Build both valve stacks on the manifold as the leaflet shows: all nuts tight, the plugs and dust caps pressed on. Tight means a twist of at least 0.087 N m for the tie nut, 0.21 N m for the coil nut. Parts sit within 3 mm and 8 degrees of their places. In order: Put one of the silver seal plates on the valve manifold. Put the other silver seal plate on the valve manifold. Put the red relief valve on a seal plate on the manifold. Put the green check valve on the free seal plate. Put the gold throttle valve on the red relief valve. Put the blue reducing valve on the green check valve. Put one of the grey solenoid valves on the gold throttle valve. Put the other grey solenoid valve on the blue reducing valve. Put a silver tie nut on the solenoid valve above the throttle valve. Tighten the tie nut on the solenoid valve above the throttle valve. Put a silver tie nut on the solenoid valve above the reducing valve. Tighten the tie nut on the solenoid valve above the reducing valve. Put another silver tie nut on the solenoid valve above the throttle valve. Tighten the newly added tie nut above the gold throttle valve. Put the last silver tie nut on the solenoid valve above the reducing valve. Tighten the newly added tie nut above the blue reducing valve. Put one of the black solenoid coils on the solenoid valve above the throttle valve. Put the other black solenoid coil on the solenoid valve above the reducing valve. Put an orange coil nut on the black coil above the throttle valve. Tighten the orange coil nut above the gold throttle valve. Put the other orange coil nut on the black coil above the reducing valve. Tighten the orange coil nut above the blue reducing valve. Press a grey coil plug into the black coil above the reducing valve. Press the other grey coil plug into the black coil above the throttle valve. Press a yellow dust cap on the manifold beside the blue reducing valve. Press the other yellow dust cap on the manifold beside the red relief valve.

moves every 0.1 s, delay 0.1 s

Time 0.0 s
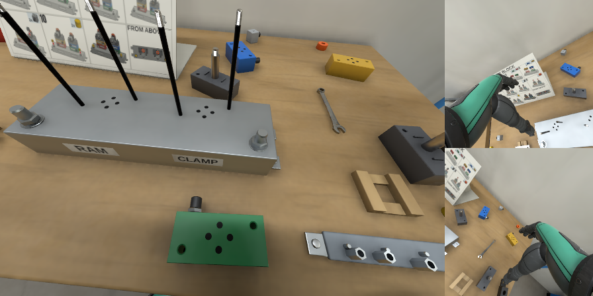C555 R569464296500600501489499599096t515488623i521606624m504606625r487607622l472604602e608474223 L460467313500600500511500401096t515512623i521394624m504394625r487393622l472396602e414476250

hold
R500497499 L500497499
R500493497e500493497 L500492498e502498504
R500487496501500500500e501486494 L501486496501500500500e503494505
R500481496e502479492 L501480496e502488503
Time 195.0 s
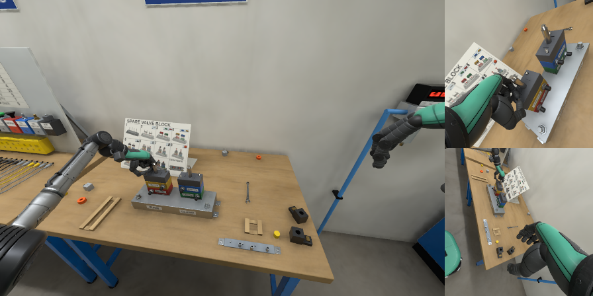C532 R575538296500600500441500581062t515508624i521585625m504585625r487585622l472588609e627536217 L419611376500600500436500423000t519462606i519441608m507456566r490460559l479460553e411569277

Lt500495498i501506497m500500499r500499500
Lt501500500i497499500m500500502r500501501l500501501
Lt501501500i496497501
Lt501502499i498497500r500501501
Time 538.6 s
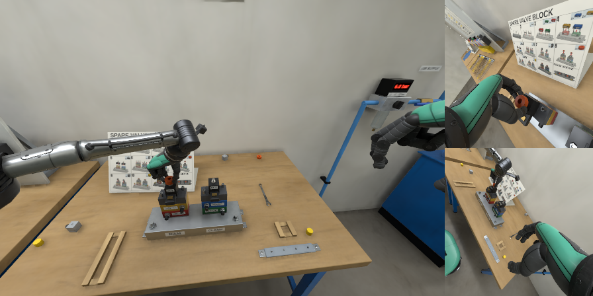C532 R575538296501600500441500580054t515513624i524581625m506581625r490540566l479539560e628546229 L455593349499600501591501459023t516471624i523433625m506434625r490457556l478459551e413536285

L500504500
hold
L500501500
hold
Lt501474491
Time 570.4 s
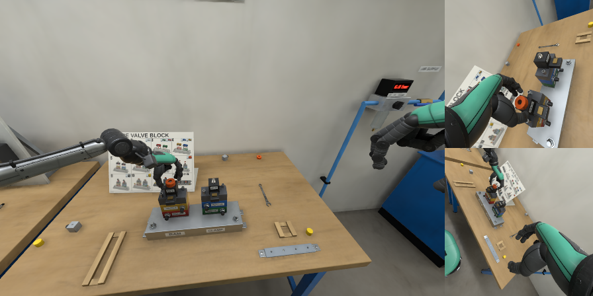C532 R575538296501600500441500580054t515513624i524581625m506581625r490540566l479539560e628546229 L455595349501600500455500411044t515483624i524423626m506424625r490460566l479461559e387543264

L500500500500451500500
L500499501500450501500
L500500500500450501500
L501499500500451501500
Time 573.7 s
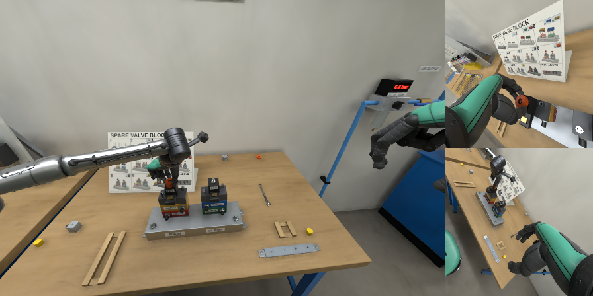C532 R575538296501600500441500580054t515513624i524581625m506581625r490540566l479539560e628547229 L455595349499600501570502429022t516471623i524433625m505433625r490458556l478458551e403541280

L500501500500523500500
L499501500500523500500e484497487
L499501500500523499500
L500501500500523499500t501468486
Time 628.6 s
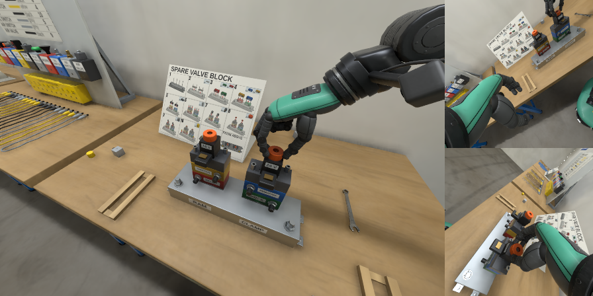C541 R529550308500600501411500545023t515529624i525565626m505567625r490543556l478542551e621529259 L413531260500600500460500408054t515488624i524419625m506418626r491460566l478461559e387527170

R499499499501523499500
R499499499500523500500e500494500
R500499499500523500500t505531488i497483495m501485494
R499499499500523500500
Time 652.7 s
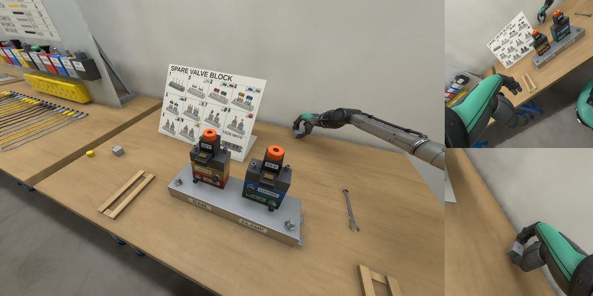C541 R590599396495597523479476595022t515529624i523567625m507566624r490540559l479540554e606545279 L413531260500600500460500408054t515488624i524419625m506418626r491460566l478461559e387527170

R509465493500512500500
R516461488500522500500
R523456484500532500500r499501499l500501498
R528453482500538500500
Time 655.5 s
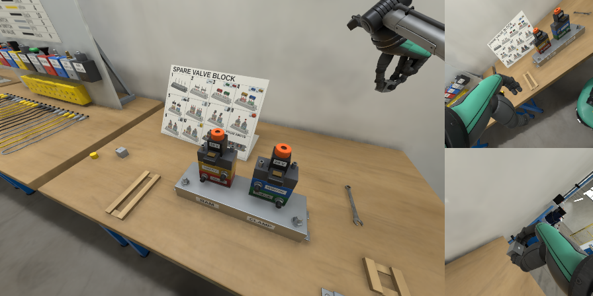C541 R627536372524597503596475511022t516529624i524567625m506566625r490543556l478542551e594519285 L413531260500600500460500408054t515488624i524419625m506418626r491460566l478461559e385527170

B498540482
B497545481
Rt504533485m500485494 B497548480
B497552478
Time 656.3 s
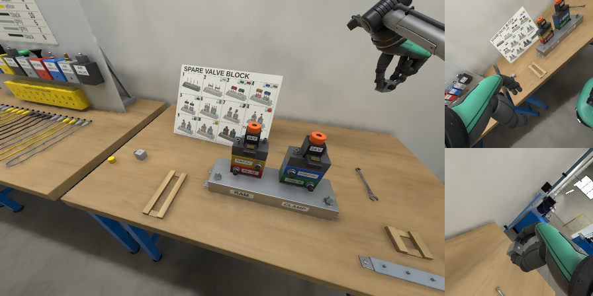C541 R627536372525597503596475511022t516529624i524567625m507566625r490543556l478542551e595519285 L413531260500600500460500408054t515488624i524419625m506418626r491460566l478461559e387527170

B497564472
B497565472
B496566472
B496566471
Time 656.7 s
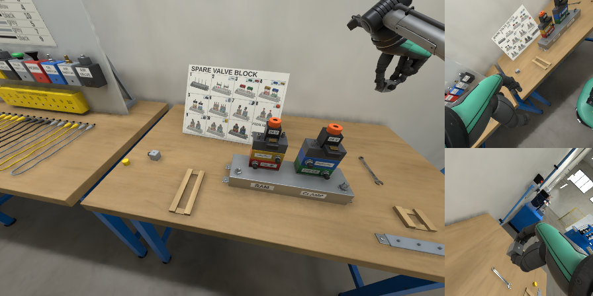C541 R627535372525597503596475511022t516529624i524567625m507566625r490543556l478542551e593519284 L413531260500600500460500408054t515488624i524419625m506418626r491460566l478461559e384527170

B496566471
B496566471
B496565472
B497564472
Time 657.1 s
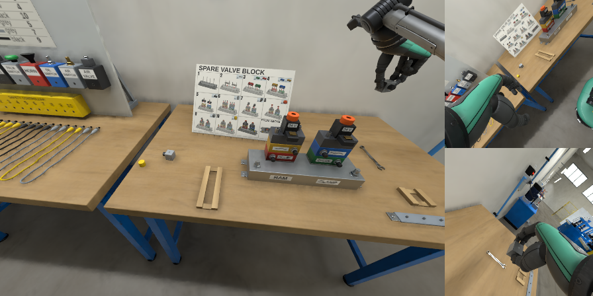C541 R627535372525597503596475511022t516529624i524567625m507566625r490543556l478542551e593520284 L413531260500600500460500408054t515488624i524419625m506418626r491460566l478461559e384527171

B497562473
B496561474
B496558476
B497555476
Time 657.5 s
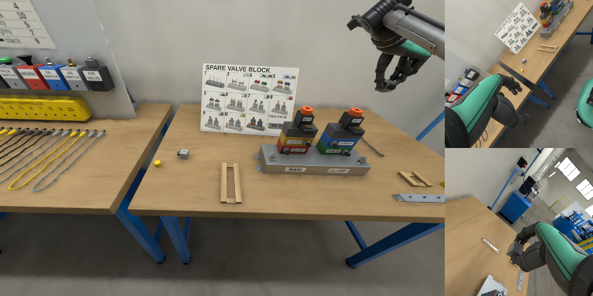C541 R627535372525597503596475511022t516529624i524567625m507566625r490543556l478542551e596519286 L413531260500600500460500408054t515488624i524419625m506418626r491460566l478461559e388527170

B497551477
B497548479
B497545481
B497541483
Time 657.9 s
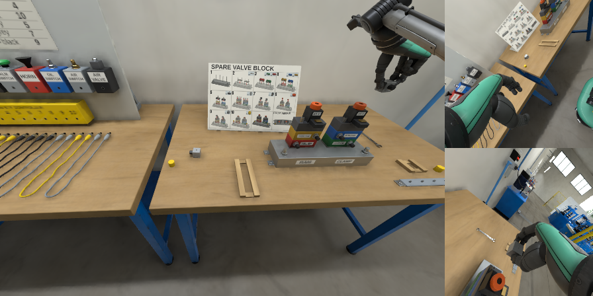C541 R627535372525597503596475511022t516529624i524567625m507566625r490543556l478542551e594519285 L413531260500600500460500408054t515488624i524419625m506418626r491460566l478461559e385527170

B497536485
B498531487
B498527488
B499522490
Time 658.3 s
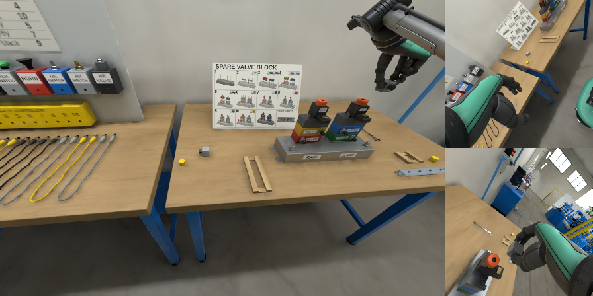C541 R627535372525597503596475511022t516529624i524567625m507566625r490543556l478542551e595520285 L413531260500600500460500408054t515488624i524419625m506418626r491460566l478461559e386527170

B499516493
B499511495
B499506497
hold
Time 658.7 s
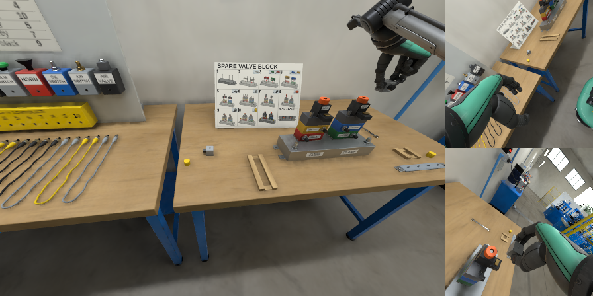C541 R627535372525597503596475511022t516529624i524567625m507566625r490543556l478542551e596519286 L413531260500600500460500408054t515488624i524419625m506418626r491460566l478461559e388527170

hold
hold
hold
hold
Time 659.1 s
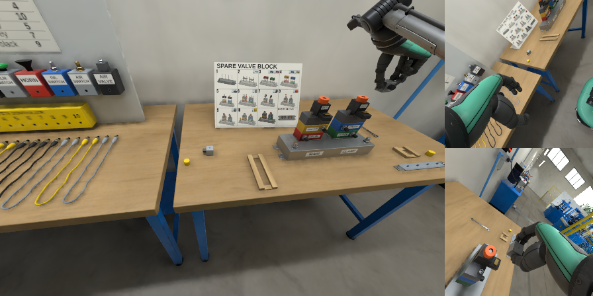C541 R627536372525597503596475511022t516529624i524567625m507566625r490543556l478542551e595519286 L413531260500600500460500408054t515488624i524419625m506418626r491460566l478461559e387527170

hold
hold
R500508502
R500516505500499500500
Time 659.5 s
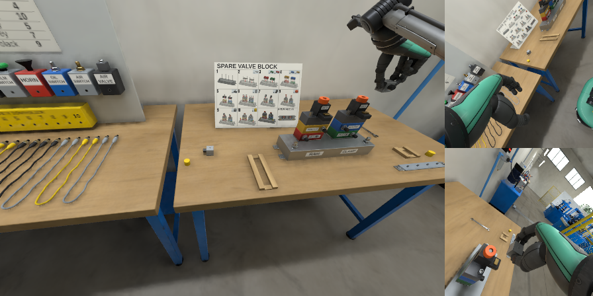C541 R627536372525597503596475511022t516529624i524567625m507566625r490543556l478542551e596520286 L413531260500600500460500408054t515488624i524419625m506418626r491460566l478461559e387527170

R500522506500498501500
R500523507
R500519505500499500500
R500512503500499500500
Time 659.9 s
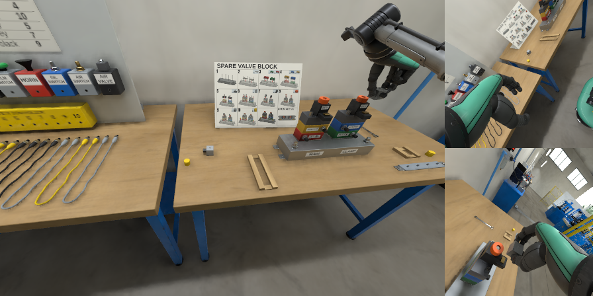C541 R627545375524597503596476513022t516529624i524567625m507566625r490543556l478542551e596524286 L413531260500600500460500408054t515488624i524419625m506418626r491460566l478461559e387527170

R500505501
R500501501
hold
hold
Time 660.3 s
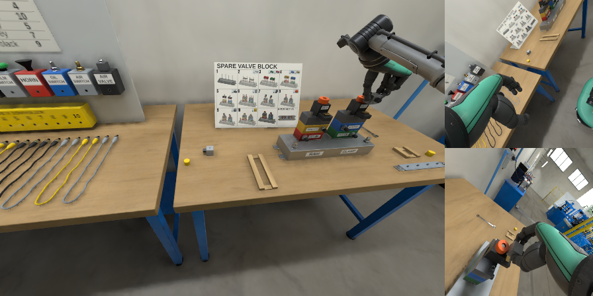C541 R627547375524597503596476513022t516529624i524567625m507566625r490543556l478542551e596524286 L413531260500600500460500408054t515488624i524419625m506418626r491460566l478461559e387527170

R500500499
R500502499
R500504498500500501500
R500505498500500502500
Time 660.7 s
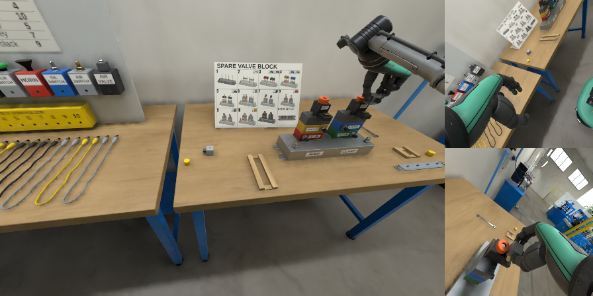C541 R627548375523597503596476513022t516529624i524567625m507566625r490543556l478542551e597525286 L413531260500600500460500408054t515488624i524419625m506418626r491460566l478461559e387527170

R500505497
R500505498500500501500
R500505498499499502500
R500507498499499502500
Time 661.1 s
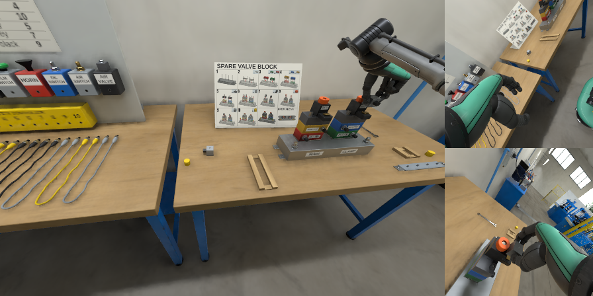C541 R627549374521598504597479514022t516530624i524567625m507567625r490543556l478542551e598526285 L413531260500600500460500408054t515488624i524419625m506418626r491460566l478461559e387527170

R500509498
R500510498499500502500t502532486i497481494m498483493
R501511499
R501511500
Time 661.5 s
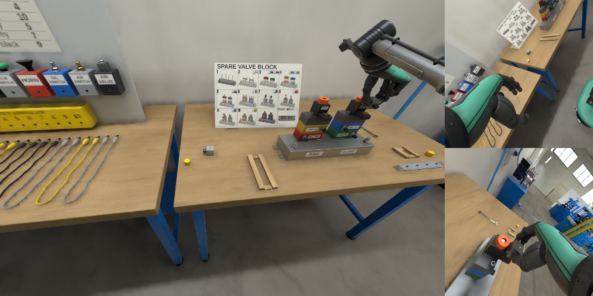C541 R627551374519598504597481514022t517531623i523568625m506567626r490543556l478542551e600527285 L413532260500600500460500408054t515488624i524419625m506418626r491460566l478461559e388527170

R501511501
R501509501
R500504500
R499502499t501532486
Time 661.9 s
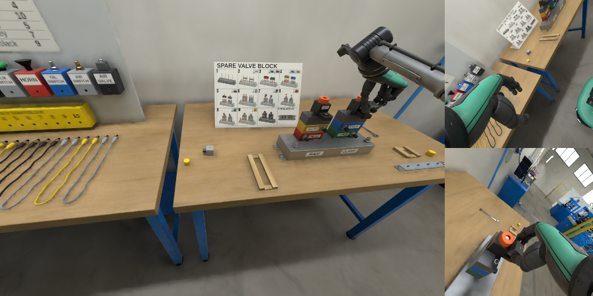C541 R627554373519598503597481514022t516530623i523568625m505567625r490543556l478542551e600528284 L413531260500600500460500408054t515488624i524419625m506418626r491460566l478461559e387527170

R499503499
R500504500
R501505500
R501506500
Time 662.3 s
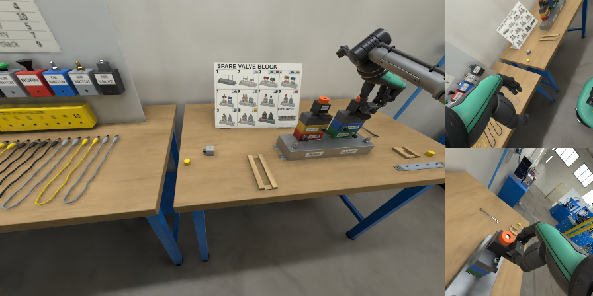C541 R627555373519598503597481514022t515531623i523568625m505567625r490543556l478542551e600528284 L413531260500600500460500408054t515488624i524419625m506418626r491460566l478461559e388527170

R501508500
R501509501
R501510501
R501512500t501531487i498480493
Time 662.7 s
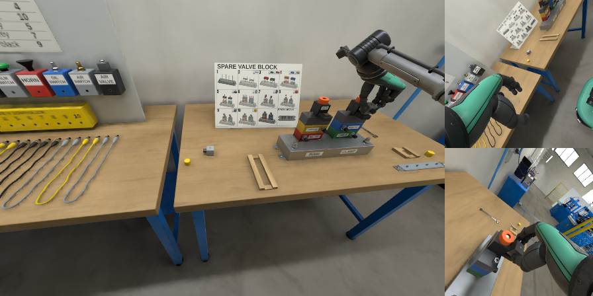C541 R627555374519598504597481514022t515531623i523568625m505568625r490543556l478542551e601529285 L413532260500600500460500408054t515488624i524419625m506418626r491460566l478461559e388527170

R501502502500500500500
R501501501499500500500t504532485i498482494m500482492
hold
hold
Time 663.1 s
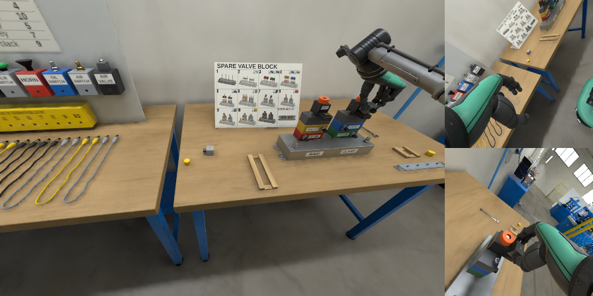C541 R627555373519598503597481514022t515530623i522568625m505567625r490543556l478542551e600528284 L413531260500600500460500408054t515488624i524419625m506418626r491460566l478461559e387527170

hold
hold
hold
R501502500
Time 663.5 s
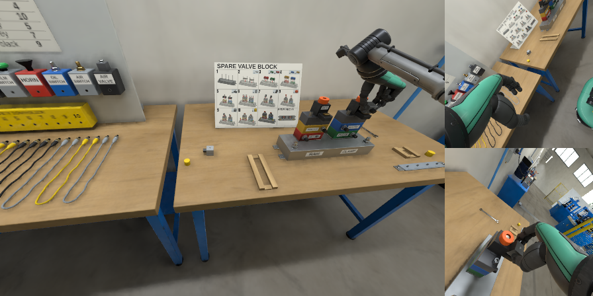C541 R627555374519598503597481514022t515530623i522568625m505567625r490543556l478542551e600528284 L413531260500600500460500408054t515488624i524419625m506418626r491460566l478461559e388527170

R501501500
hold
R501501500
hold
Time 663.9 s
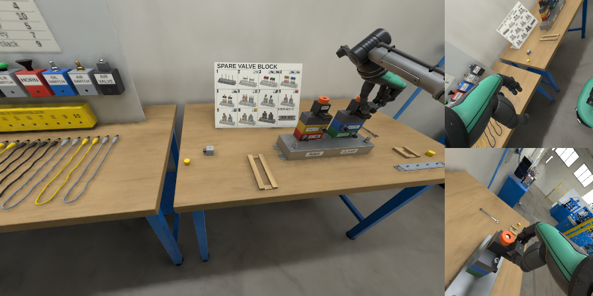C541 R627555373519598503597481514022t516530623i522568625m505567625r490543556l478542551e600528284 L413531260500600500460500408054t515488624i524419625m506418626r491460566l478461559e388527170

hold
hold
R501502500
R501503500
R501504500
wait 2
R501502501
hold
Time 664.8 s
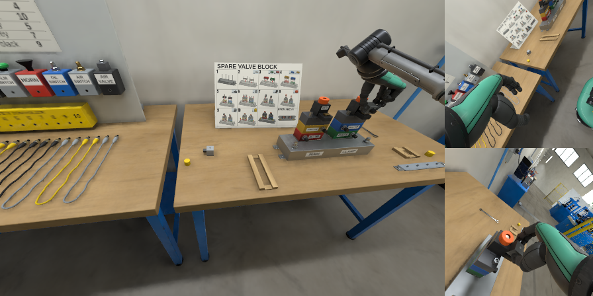C541 R627555373519598503597481514022t516531623i522568625m505567625r490543556l478542551e601528284 L413531260500600500460500408054t515488624i524419625m506418626r491460566l478461559e388527170

Rt503534485i499483495m500484494
R501501499
hold
R501501499
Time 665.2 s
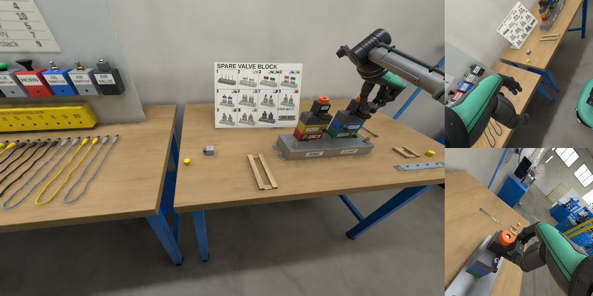C541 R627555373519598503597481514022t516531623i523568625m505567625r490543556l478542551e601528284 L413531260500600500460500408054t515488624i524419625m506418626r491460566l478461559e388527170

R499500500
hold
R499502501
hold
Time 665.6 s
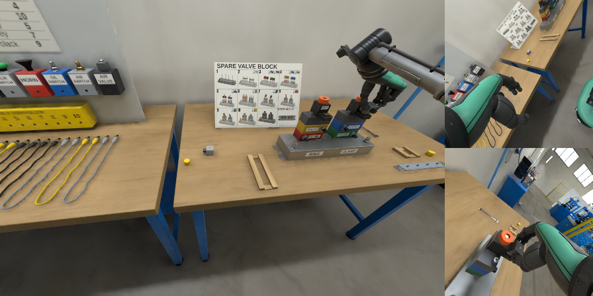C541 R627555373519598503597481514022t516531623i523568625m505567625r490543556l478542551e601528284 L413531260500600500460500408054t515488624i524419625m506418626r491460566l478461559e387527170

R500503501
R500504500
R499504500
R500503501
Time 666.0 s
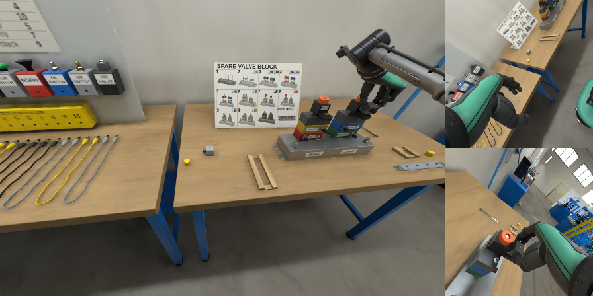C541 R627555373519598503597480514022t515531623i523568625m505568625r490543556l478542551e601529284 L413531260500600500460500408054t515488624i524419625m506418626r491460566l478461559e388527170

R499501503
R500501501
hold
R500503500
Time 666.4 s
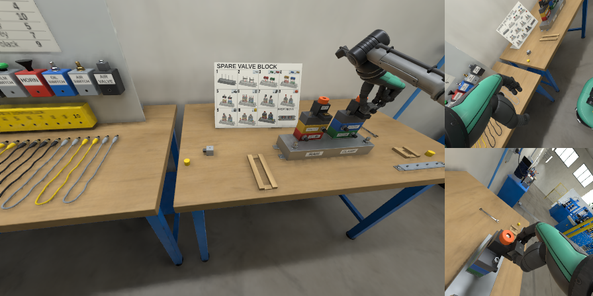C541 R627555373519598503597480514022t514531623i523568625m505568625r490543556l478542551e601529284 L413531260500600500460500408054t515488624i524419625m506418626r491460566l478461559e387527170

R500503501
R501504501
hold
R500505501
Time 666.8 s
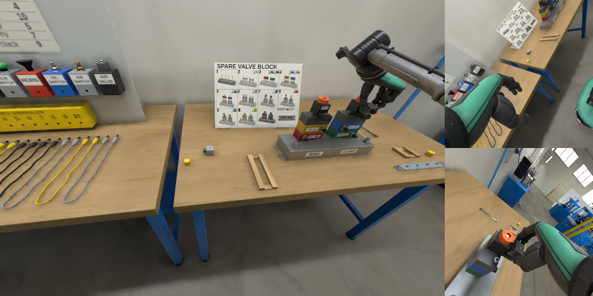C541 R627556373519598503597480514022t515531623i523568625m505568625r490543556l478542551e601529284 L413531260500600500460500408054t515488624i524419625m506418626r491460566l478461559e388527170

R500505500499500499500
R501506500
R501507500499500499500
R502508501
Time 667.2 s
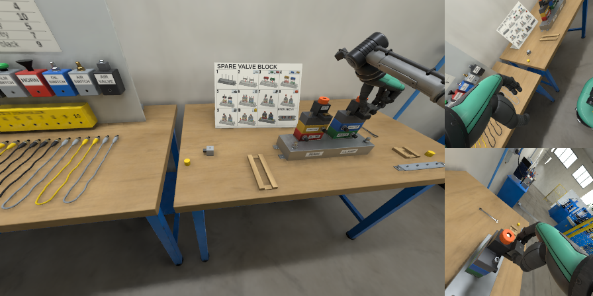C541 R627556373521598503597479514022t515531623i523568625m505568625r490543556l478542551e601529284 L413531260500600500460500408054t515488624i524419625m506418626r491460566l478461559e388527170

R502509501499500500500
R502509501498500500500
R503509501
R503509501498500500500
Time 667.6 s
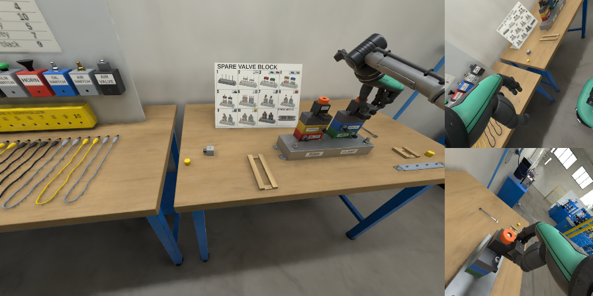C541 R627556374521598501597479515022t515532623i523569625m505568625r490543556l478542551e600529285 L413532260500600500460500408054t515488624i524419625m506418626r491460566l478461559e388527170

hold
R504510501498501501500
R504509501
R503507501
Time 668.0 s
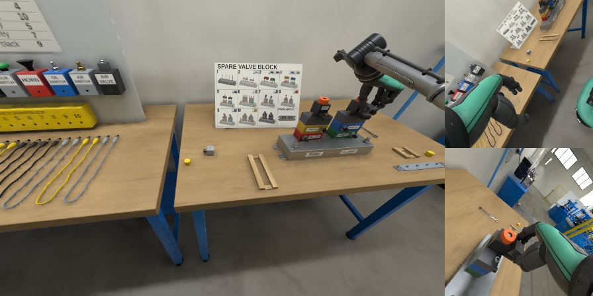C541 R628556374520598500597480515022t515532623i523569625m505568625r490543556l478542551e599529286 L413532260500600500460500408054t515488624i524419625m506418626r491460566l478461559e388527170

R503506500499500500500
R503506500
R502505500
hold
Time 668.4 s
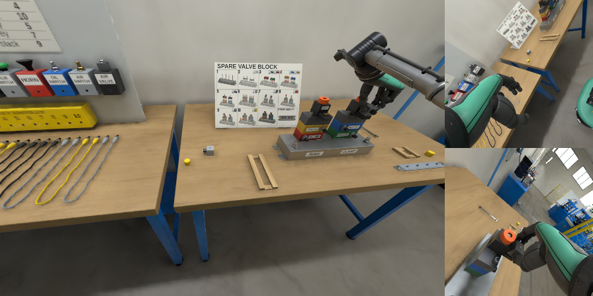C541 R627556373520598499597480515022t515531623i523568625m505568625r490543556l478542551e599529286 L413531260500600500460500408054t515488624i524419625m506418626r491460566l478461559e388527170

hold
R502504500
hold
hold
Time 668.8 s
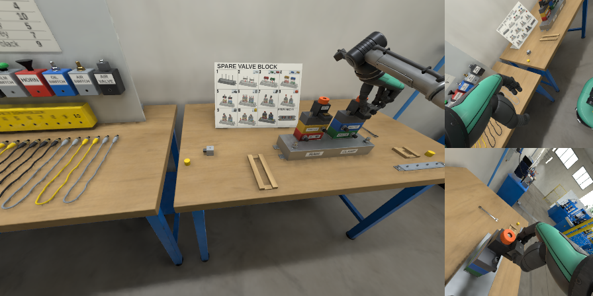C541 R627556373520598499597480515022t515531623i523568625m505568625r490543556l478542551e599529286 L413531260500600500460500408054t515488624i524419625m506418626r491460566l478461559e388527170

hold
R502505500t505532485i498482494m500482493
R503506501499500500500
hold
R502507500
R501501501
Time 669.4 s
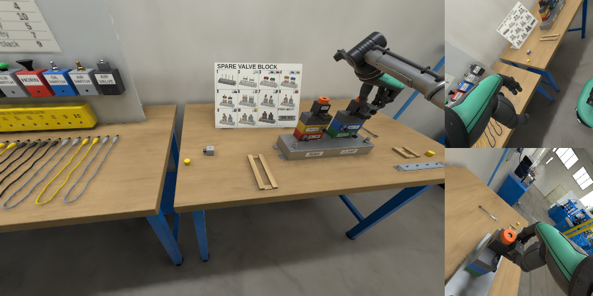C541 R627556373520598499597480515022t515531623i523568625m506568625r490543556l478542551e598529286 L413531260500600500460500408054t515488624i524419625m506418626r491460566l478461559e388527170

hold
hold
hold
hold
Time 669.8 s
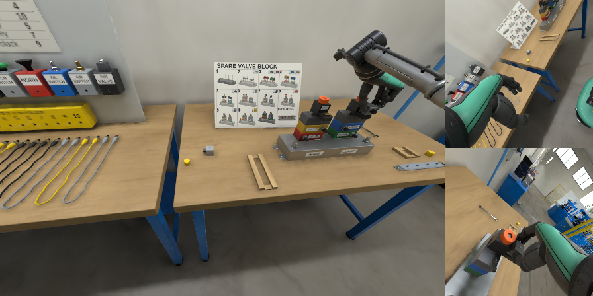C541 R627556373520598498597480515022t515531623i523568625m506568625r490543556l478542551e598529286 L413531260500600500460500408054t515488624i524419625m506418626r491460566l478461559e388527170

R502500501
R502499501
R501499501
hold
